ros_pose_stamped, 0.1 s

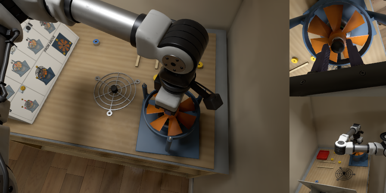R 468 -296 161, 0 0 -100, -90 44 0, 35. Base. Camera 274 -255 605, 44 7 -90, 2 -100 -6
pose: {position: {x: 0.4680, y: -0.2962, z: 0.1613}, orientation: {x: -0.530, y: 0.848, z: -0.002, w: 0.001}}
gripper: {position: 0.0350}
base: {forward: 0.0000, left: 0.0000, turn_left: 0.000}

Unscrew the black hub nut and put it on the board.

pose: {position: {x: 0.4687, y: -0.2965, z: 0.1602}, orientation: {x: -0.284, y: 0.959, z: 0.002, w: -0.002}}
base: {forward: 0.0001, left: 0.0000, turn_left: 0.000}
